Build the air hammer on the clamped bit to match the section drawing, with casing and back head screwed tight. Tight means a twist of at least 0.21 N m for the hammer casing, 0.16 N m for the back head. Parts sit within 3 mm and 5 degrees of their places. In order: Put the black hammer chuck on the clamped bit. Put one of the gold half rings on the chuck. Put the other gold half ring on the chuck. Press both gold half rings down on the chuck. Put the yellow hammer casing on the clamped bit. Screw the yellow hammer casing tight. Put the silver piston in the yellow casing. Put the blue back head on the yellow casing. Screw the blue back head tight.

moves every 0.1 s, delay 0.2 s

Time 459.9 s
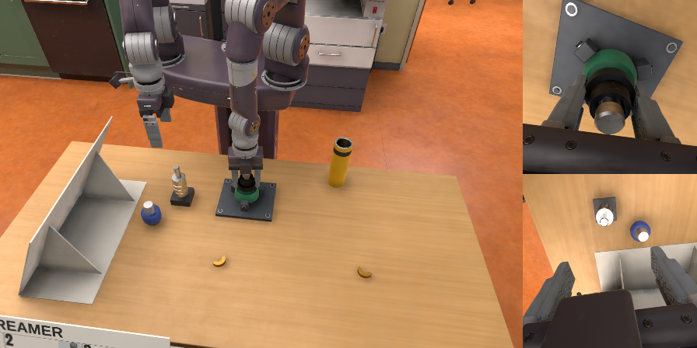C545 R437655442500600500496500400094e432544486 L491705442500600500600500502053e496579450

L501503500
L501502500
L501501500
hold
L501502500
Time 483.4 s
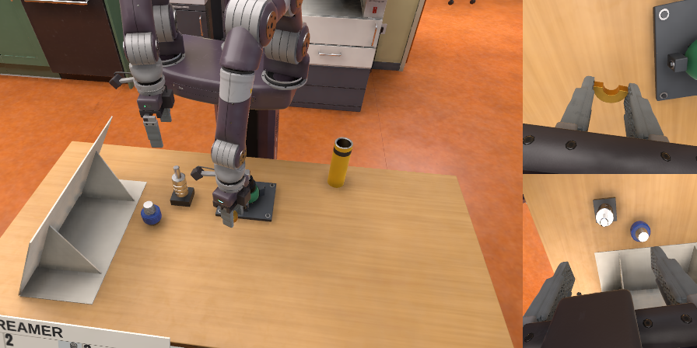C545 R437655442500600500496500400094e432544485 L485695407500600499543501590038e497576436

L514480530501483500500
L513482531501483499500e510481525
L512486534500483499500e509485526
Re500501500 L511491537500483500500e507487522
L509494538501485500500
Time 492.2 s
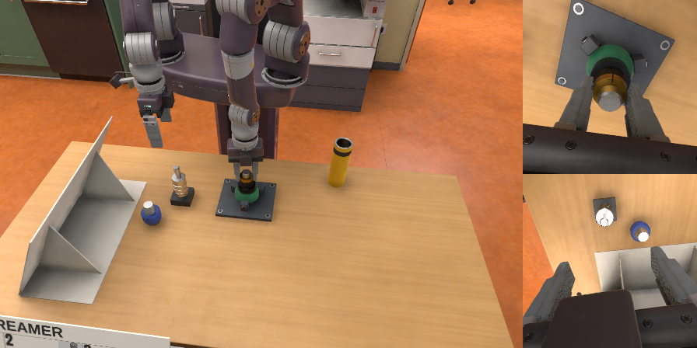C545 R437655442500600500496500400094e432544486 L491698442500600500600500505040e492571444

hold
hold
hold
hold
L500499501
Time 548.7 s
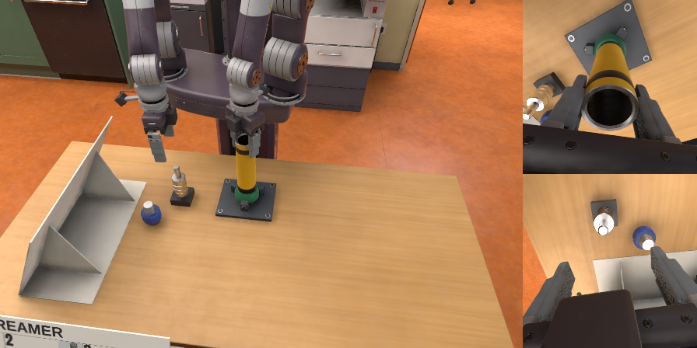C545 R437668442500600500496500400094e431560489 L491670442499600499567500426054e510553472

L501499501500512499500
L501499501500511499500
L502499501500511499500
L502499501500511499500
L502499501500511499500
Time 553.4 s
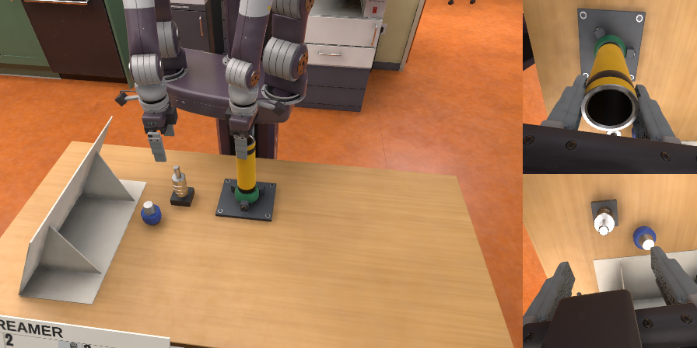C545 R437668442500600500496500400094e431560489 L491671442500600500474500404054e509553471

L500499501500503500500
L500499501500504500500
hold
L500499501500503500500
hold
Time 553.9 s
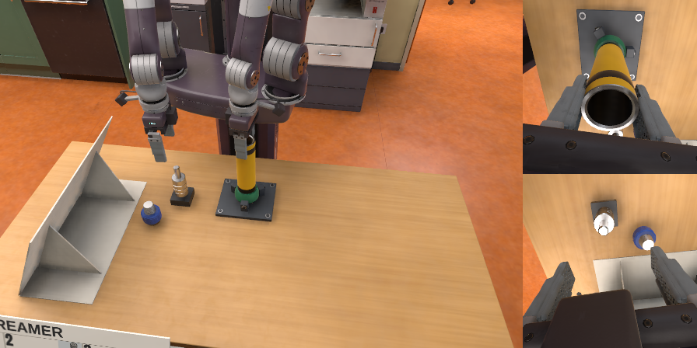C545 R437668442500600500496500400094e431560489 L491671442500600500470500404054e509553471

hold
L500499501500502500500
hold
hold
L501499501500502500500
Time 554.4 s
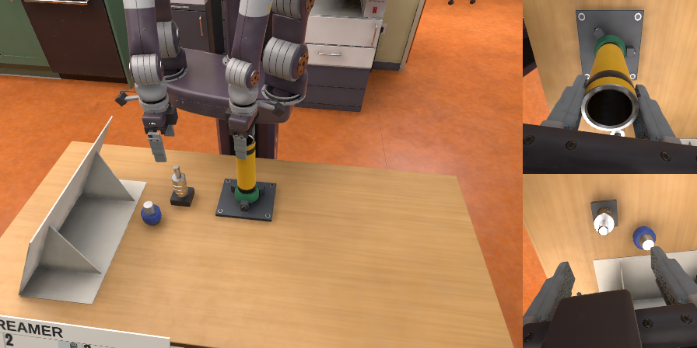C545 R437668442500600500496500400094e431560489 L491671442500600500468500405054e509553471

L500499501500503500500
L500499501500504500500
L501500501500504500500
L500500501500503500500
hold
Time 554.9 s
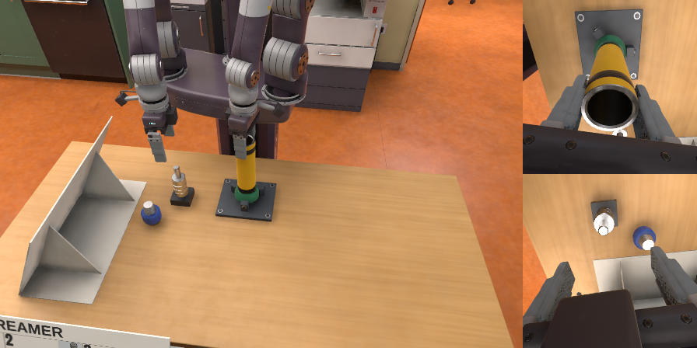C545 R437668442500600500496500400094e431560489 L491671442500600500465500406054e509553471

L500500501500502500500
hold
L500500501500502500500
hold
L500500501500502500500
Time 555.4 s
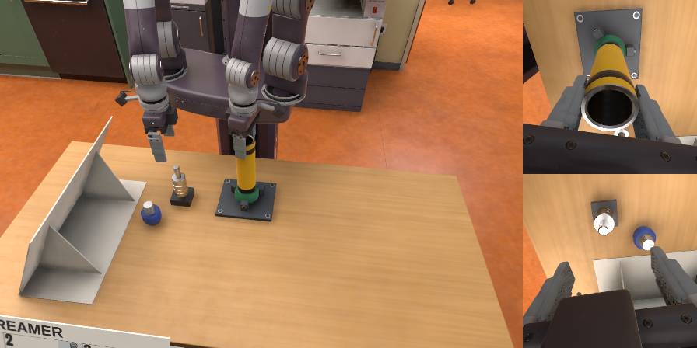C545 R437668442500600500496500400094e431560489 L491671442500600500464500407054e509553471

L500499501500502500500
L500499501500502500500
L500499501500502500500
hold
L500499501500502500500
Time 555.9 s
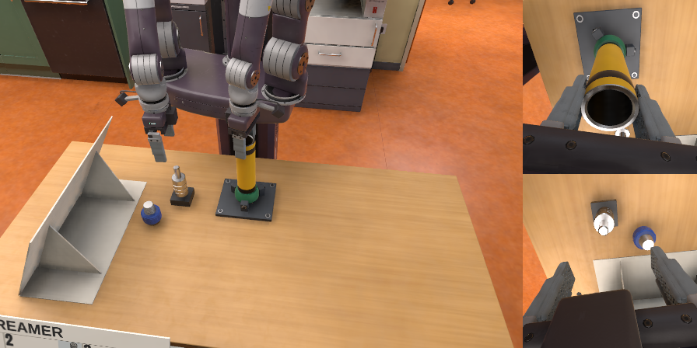C545 R437668442500600500496500400094e431560489 L491671442500600500463500407054e509553471

hold
L500499501500502500500
L500499501500502500500
L500500501500502500500
L500500501500502500500
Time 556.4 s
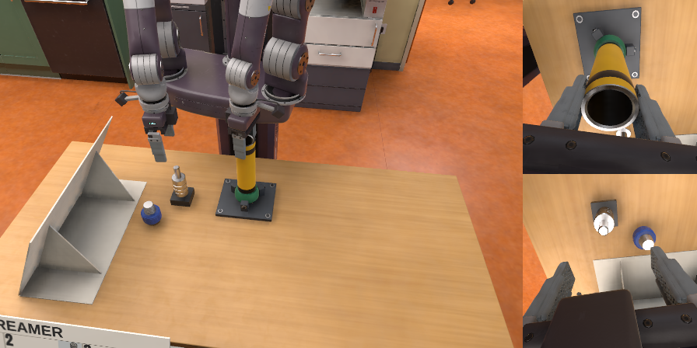C545 R437668442500600500496500400094e431560489 L491671442500600500461500408054e509553471

L501500501500503500500
L501499501500503500500
L501499501500503500500
L501499501500503500500
L501499501500504500500
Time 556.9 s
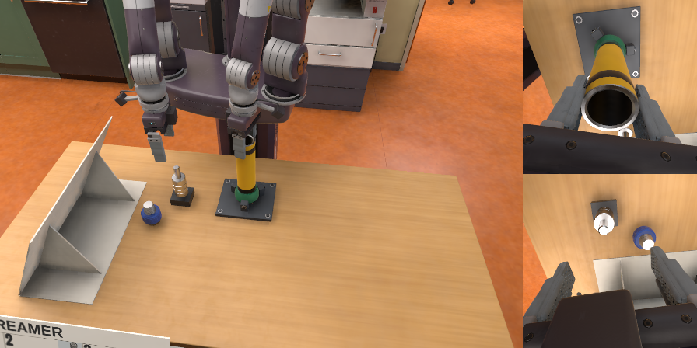C545 R437668442500600500496500400094e431560489 L491671442500600500459500409054e509553472

hold
hold
L501500501500502500500
hold
L501500501500502500500
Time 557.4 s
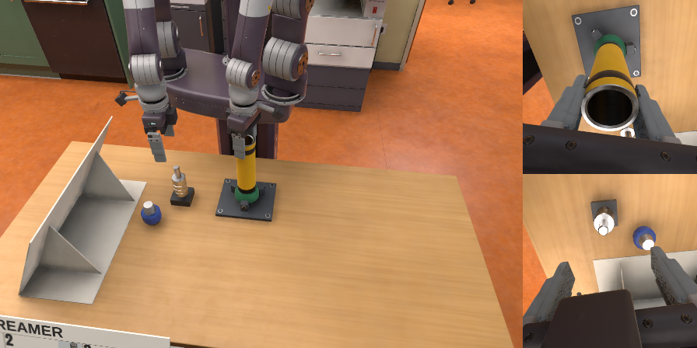C545 R437668442500600500496500400094e431560489 L491671442500600500456500410054e509553471

hold
L501500501500503500500
L501500501500504500500
hold
L501499501500503500500
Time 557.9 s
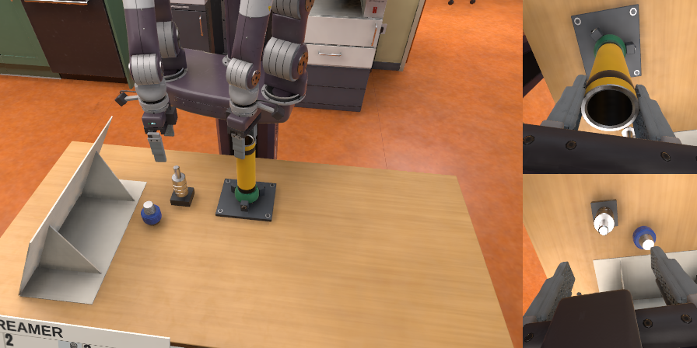C545 R437668442500600500496500400094e431560489 L491671442500600500454500411054e509553471

hold
L501499501500500500500
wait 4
L500500501500501500500
L500500501500502500500
hold
L501500501500503500500
L501500501500504500500
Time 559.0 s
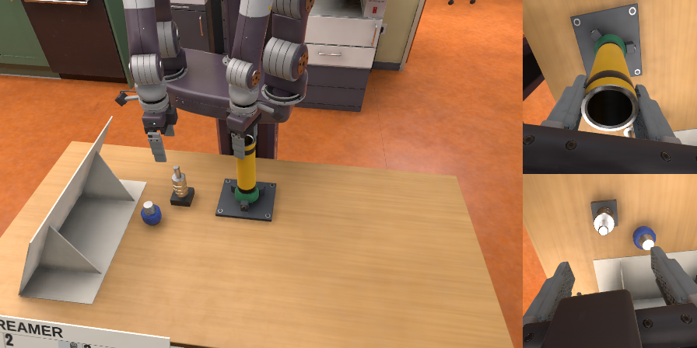C545 R437668442500600500496500400094e431560489 L491671442499600500453500412054e509553471

L501500501500504500500
hold
hold
L500500501500502500520
hold
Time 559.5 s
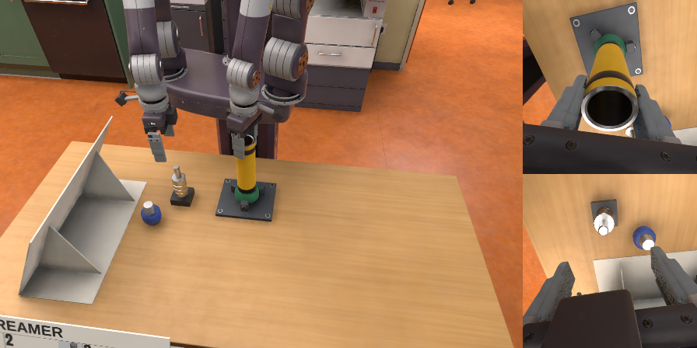C545 R437668442500600500496500400094e431560489 L491671442499600500450500413054e509553471

hold
hold
hold
hold
R500501501500500500497 L500493501
R501503501 L501485500
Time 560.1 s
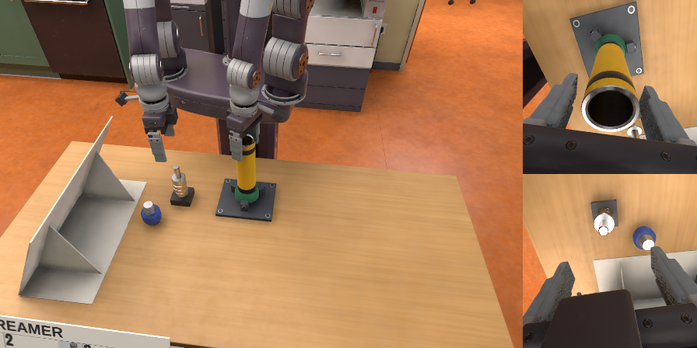C545 R437668442500600500496500400094e431560489 L491671442499600501449500414074e509553471

R502506502500500500495 L501478500
R502508502500500500488 L500472500
R502509502 L501467499
R502510502500500500494 L505466498500500499500
R503511502 L515474494
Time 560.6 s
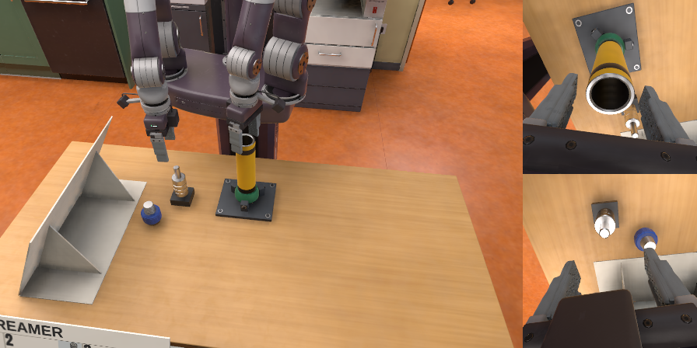C545 R438671442500600500496500400079e432561487 L491659442499600500449500414074e515549482

R503511502499500500493 L526484489
R503510501 L532493486
R502510501500500500494 L535497485
R502510501 L535499485
R503510501500500500493 L535499485e499498490
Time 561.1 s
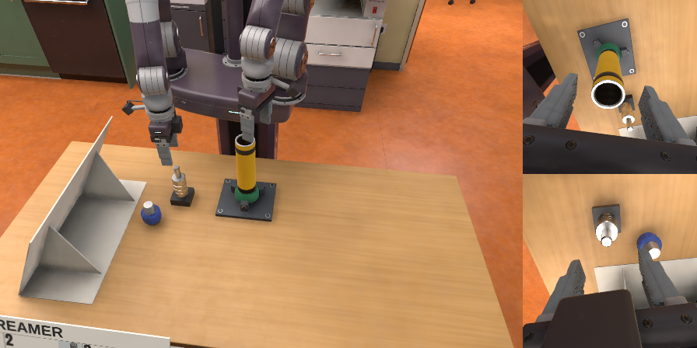C545 R439677443500600500496500400060e433564483 L502651437499600500449500414074e518548487

R503510501e502502496 L536500486e500496486
R502511502500500500493 L537500489
R501511502 L537500492
R501511502499500500494 L537501495
R501510501 L538502498
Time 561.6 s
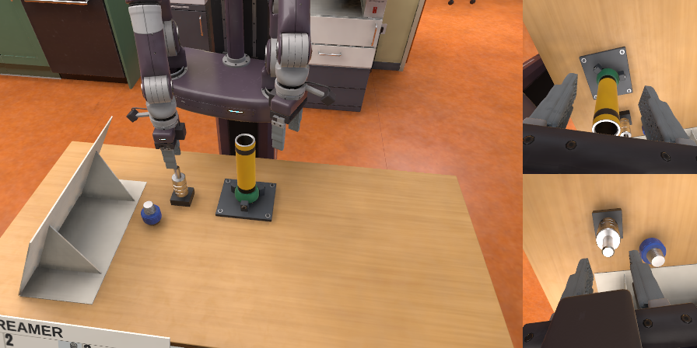C545 R441683443500600501496501400046e434567479 L523651429499600500449500414074e519547481

R501510501 L538502500
R500510501 L538501500
R499510501 L537500499
R499508501 L533500499
R499507501 L527500499
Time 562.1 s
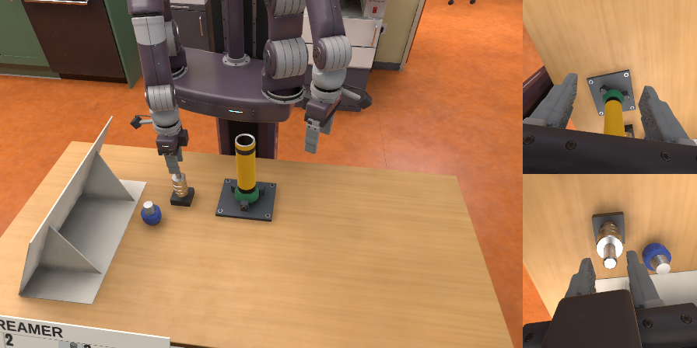C545 R441689444500600500496500400040e435571476 L541651428499600500449499414074e523548476

R500505500 L520501499
R500504500 L514501500
L508500501
L503499501499499499500
hold
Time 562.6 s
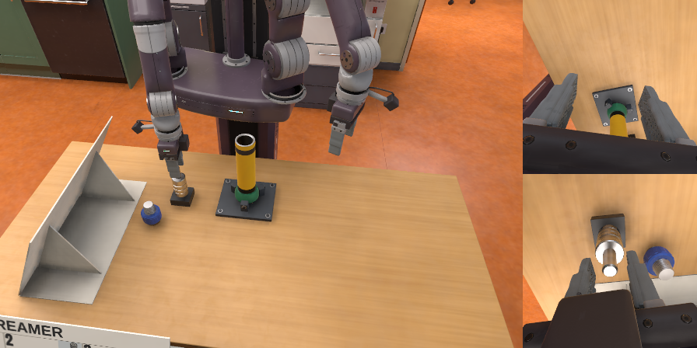C545 R441692443500600500496500400040e435572474 L552652427499600500449500414074e526549473

L499500501500500499500
hold
hold
hold
hold
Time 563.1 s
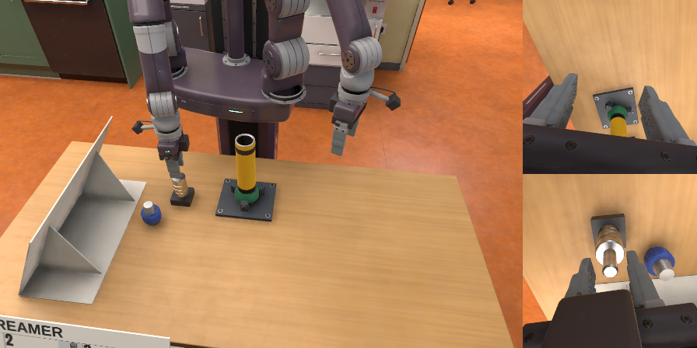C545 R441692443500600500496500400040e435572474 L552652427500600500449500414074e526549473

R499501501500500500492
R499503501500500500484
R499503501 L499499501
R499502500
hold
R499500501
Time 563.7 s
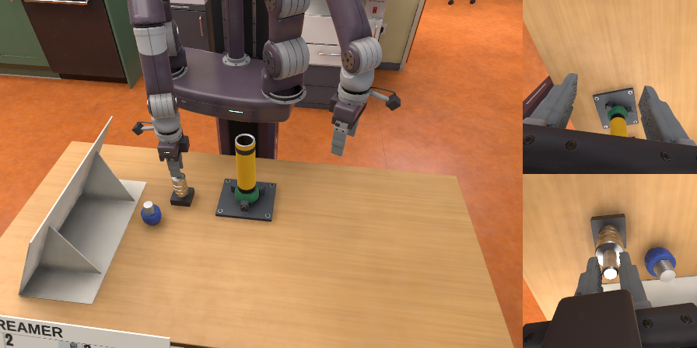C545 R441693443500600500496500400024e435573473 L552652427500600500449500414074e526549473

R499499501500500500476
hold
hold
hold
hold
hold
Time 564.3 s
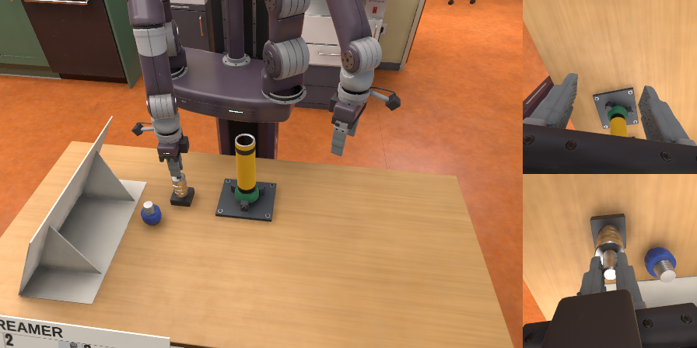C545 R441693443500600500496500400017e435573473 L552652427500600500449500414074e526549473

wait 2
R500498501
R500496501
R499493501
R499490501
R500490501
R500492501
R500492500
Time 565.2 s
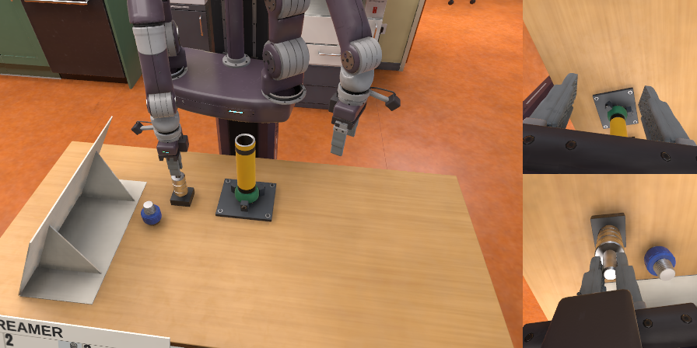C545 R441692444500600500496500400017e435572475 L552652427500600500449500414074e526549473

hold
hold
hold
hold
R500494501 L500497501
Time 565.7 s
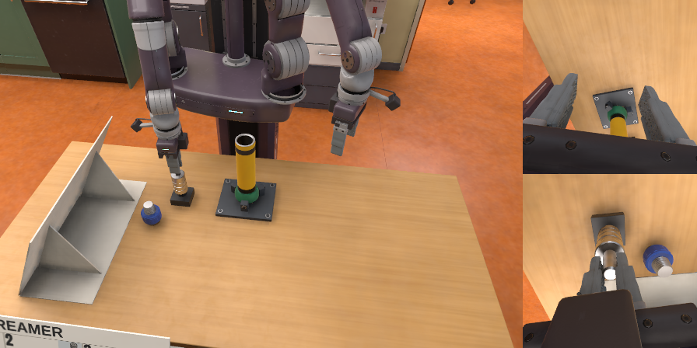C545 R441690443500600500496500400017e435571475 L552652427500600500449500414074e526549473

R499488501e499490502 L500491501e500492500
R499480501e499482502 L500482502e500483500
R500474501e499476502 L499475502e500477501
R500470502e499473504 L499472502e499477503
R500471501e499474504 L500474501e499478502
R500475501e499477502 L500478501e500479500
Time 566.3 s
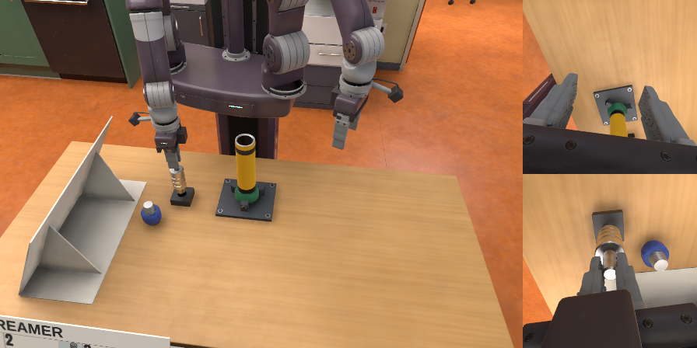C545 R441682443500600500496500400017e435562476 L552644427500600500449500414074e525541474

R500478501e500479500 L500480501e501479499
R499479501e500479499 L499481501e501479498
R499484501e500483497 L499486501e502482496
hold
hold
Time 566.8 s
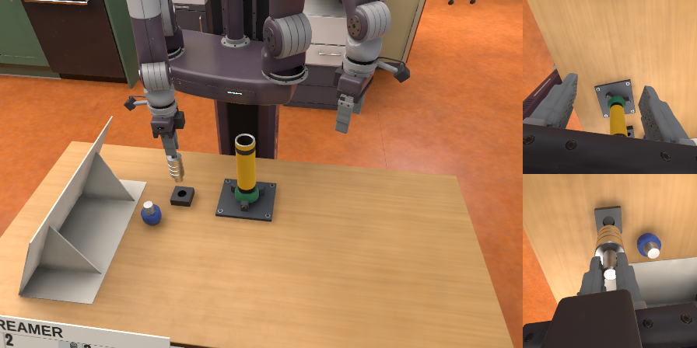C545 R441671443500600500496500400017e435552476 L552633427500600500449500414074e526530473

R500497501
hold
hold
R501492501
R502486501
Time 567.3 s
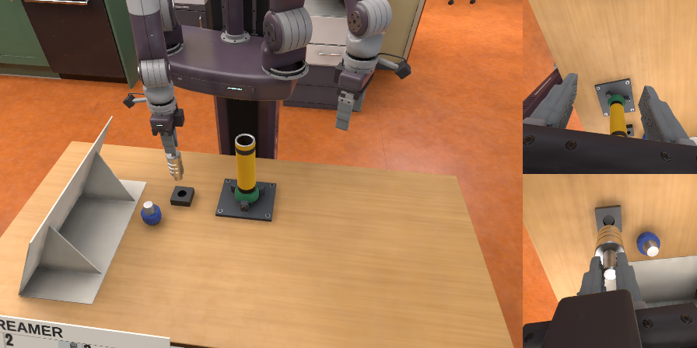C545 R441671443500600500496500400017e435552475 L552632427500600500449500414074e526529473

R503479501
R505475502 L500499502
R507470502
R507467502
R507466501
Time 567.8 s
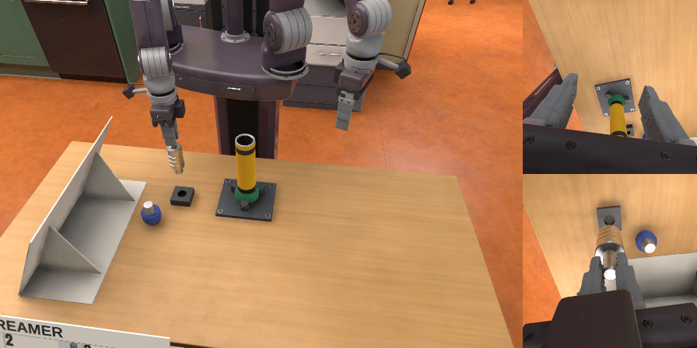C545 R443661444499600500496500400017e435546482 L552632427500600500449500414074e526529473

R507467500e499484514 Le500501500
R509469500e500485512
R512471500e501486510 Le500500500
R517472499
R520475500
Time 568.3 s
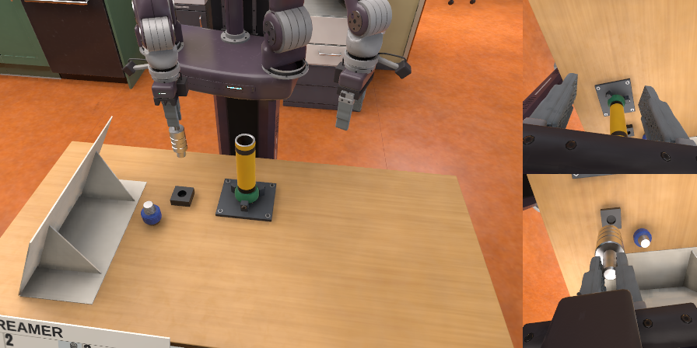C545 R448645444499600500496500400017e435538489 L552632427500600500449500414074e526529473

R524478500e506492504 Le500501500
R526481500
R527482501
R527482501
R527482501
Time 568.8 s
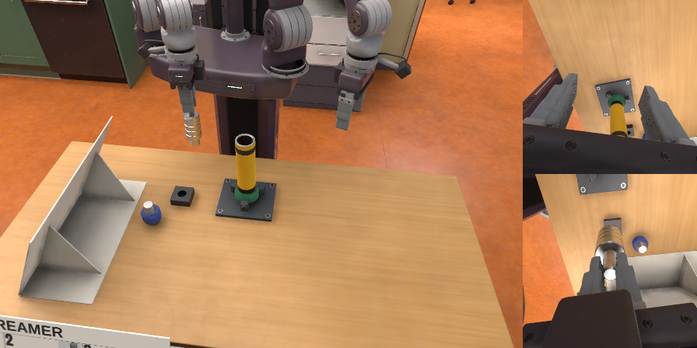C545 R460635443499600500496500400017e438534492 L552632427500600500449500414074e526530473

R528483501
R528485501
R529487501
R530489500
R530492500
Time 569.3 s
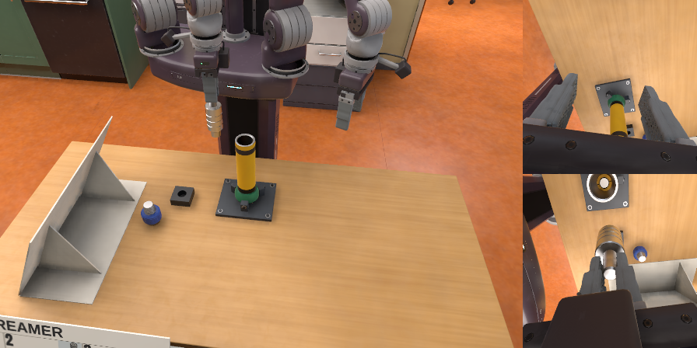C545 R477628443499600500496500400017e443534492 L552632427500600500449500414074e526530473

R529497500
R528503500
R520508500500500499500
R511512500
R503512501
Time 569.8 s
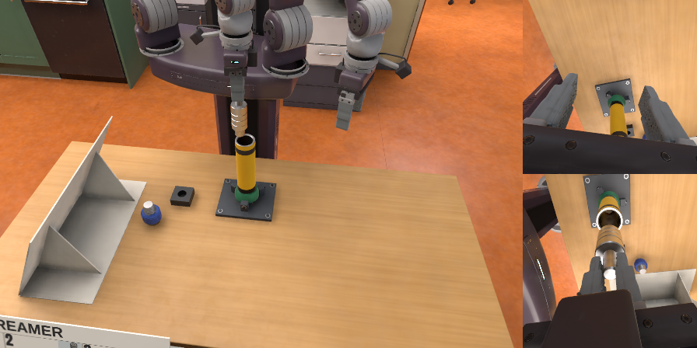C545 R490630443499600500496500400017e451537488 L553632427500600500449500414074e526530473

R499508501
R498502501
hold
hold
hold
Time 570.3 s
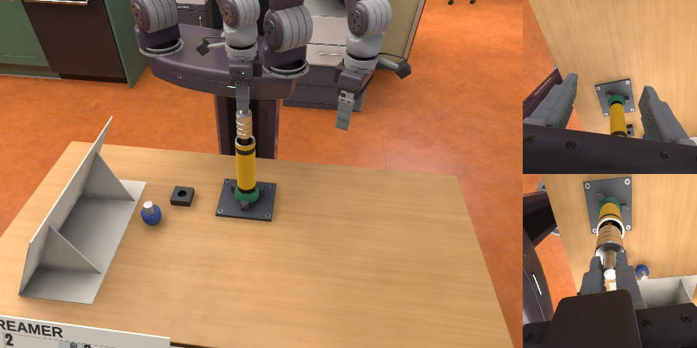C545 R491634443500600500496500400017e453539486 L552632427500600500449500414074e526530473

hold
hold
hold
R499497502
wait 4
R499498501
R499499500
R500500500
R500501500
R500502500
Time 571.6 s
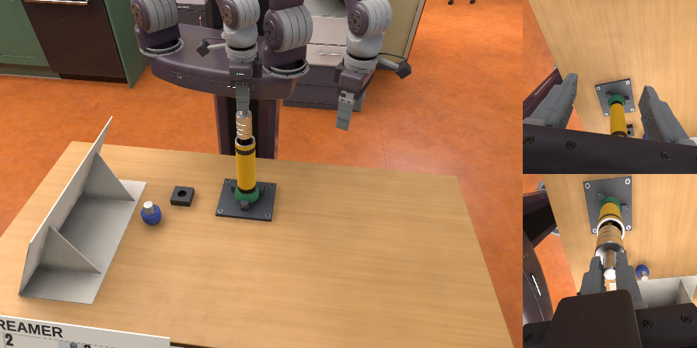C545 R491635442500600500496500400017e453539486 L552632427500600500449500414074e526530473

R499502500
R499501501
R499501501
R499501501
R499502501
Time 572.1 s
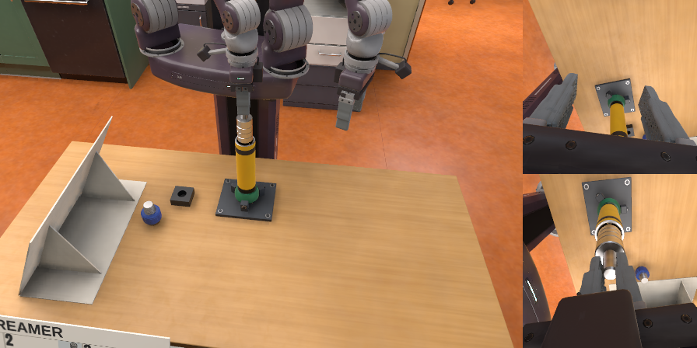C545 R491638442500600500496500400017e454540485 L552632427500600500449500414074e526530473

R500502501
R500502501
R499502501
R499502501
R499502501
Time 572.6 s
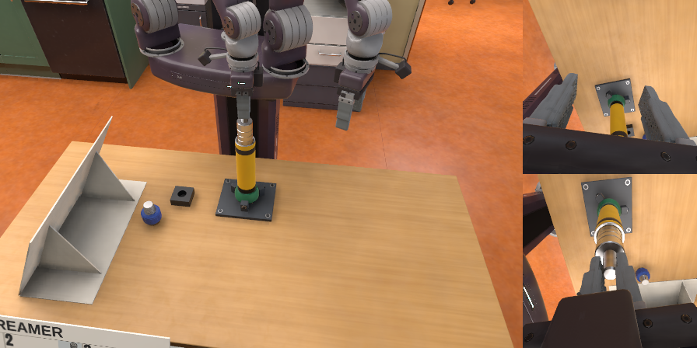C545 R491641442500600500496500400017e455541483 L552632427500600500449500414074e526530473

R499502502
R499502502
R499502501
R499502501
R499503501
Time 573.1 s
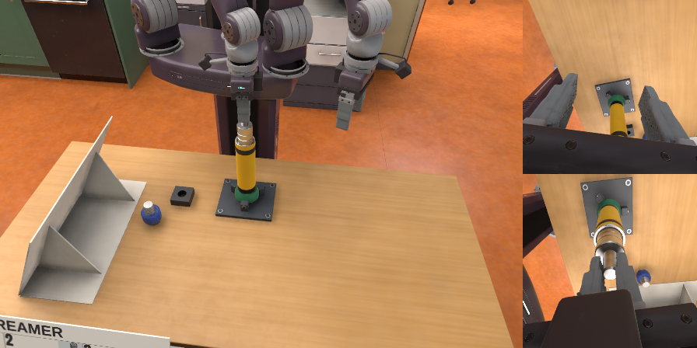C545 R491644442500600500496500400017e456542482 L552632427500600500449500414074e526530473

R499503502
R498503501
R498502501
R499502501
R500502501
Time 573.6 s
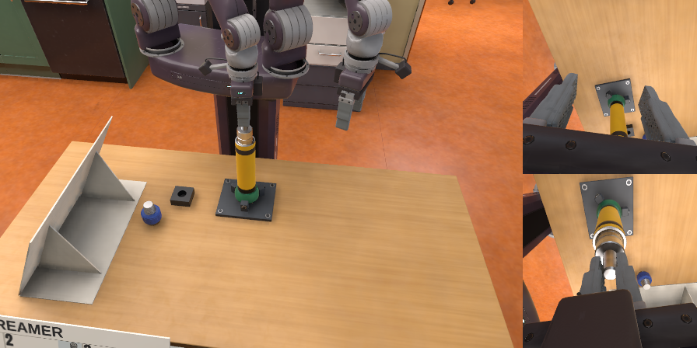C545 R491647442500600500496500400017e457544481 L552632427500600500449500414074e526530473

R500502501
R499502501
R499502501
R499502501
R499502501
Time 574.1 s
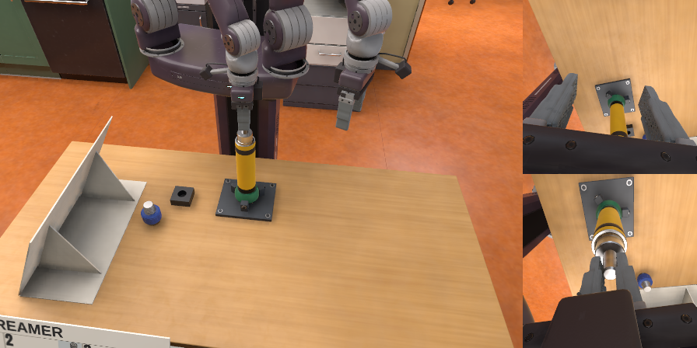C545 R491650442500600500496500400017e458545480 L552632427500600500449500414074e526530473

R499502502
R499502502
R500502501
R500502501
R500501501
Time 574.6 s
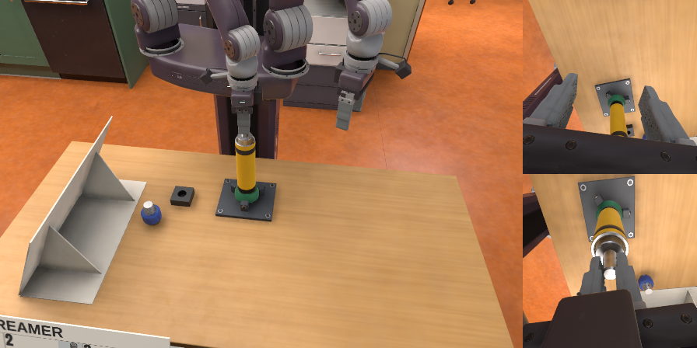C545 R491653442500600500496500400017e459547479 L552632427500600500449500414074e526530473

R499501501
R499502501
R499503501
R499503501
R499502501
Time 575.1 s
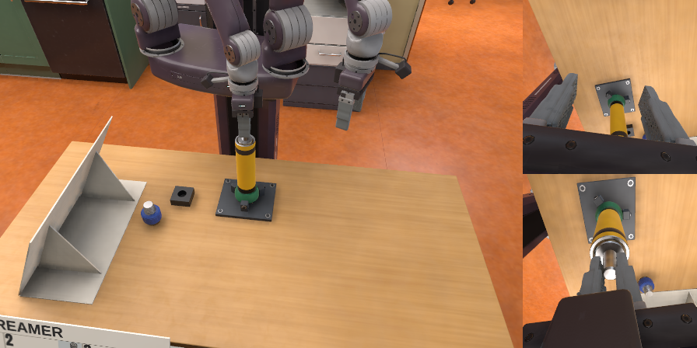C545 R491656442500600500496500400017e460548478 L552632427500600500449500414074e526530473

R499502501
R499502502
R499502502
R499501501
R500501500
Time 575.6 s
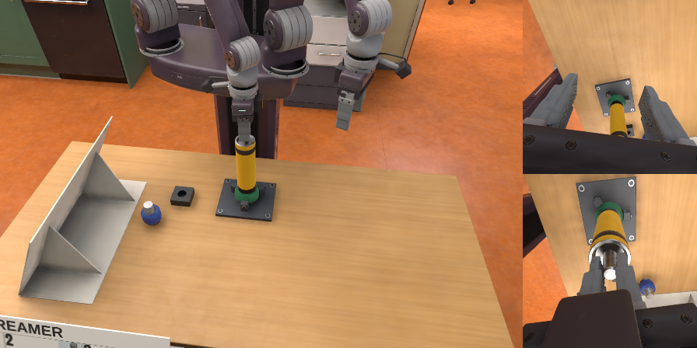C545 R491659442500600500496500400017e461550477 L552632427500600500449500414074e526530473

R500500501
R499499501
R499498501
R499498501
R499498501
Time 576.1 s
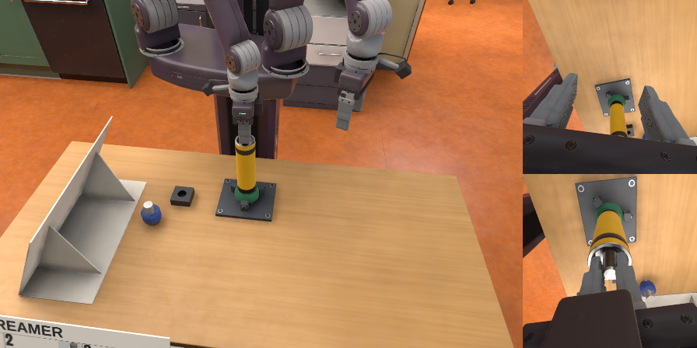C545 R491661442500600500496500400017e461551476 L552632427500600500449500414074e526530473

R499498501
R499498501
R499498501
R499499501
R499500501
R499497501
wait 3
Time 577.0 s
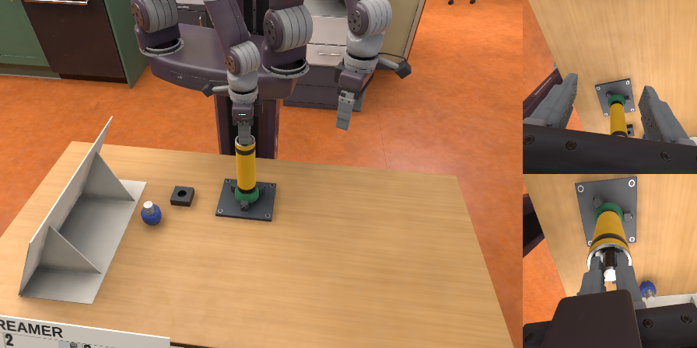C545 R491661442500600500496500400017e461551476 L552632427500600500449500414074e526530473

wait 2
R499497501500500500509
hold
R499499501500500500514
hold
R499500502500500500488
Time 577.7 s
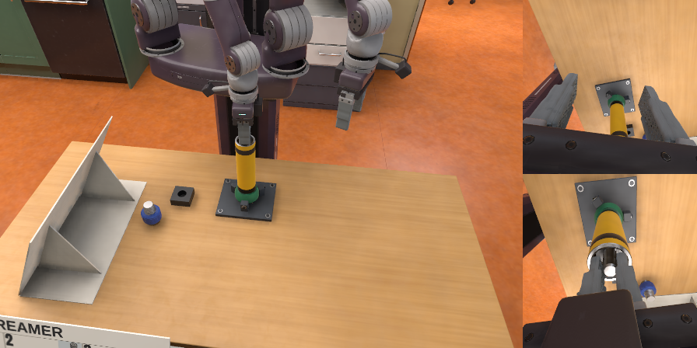C545 R491661442500600500496500400030e461551476 L552632427500600500449500414074e526530473

hold
R499499501
hold
R499499501500500500508
hold
R499498501
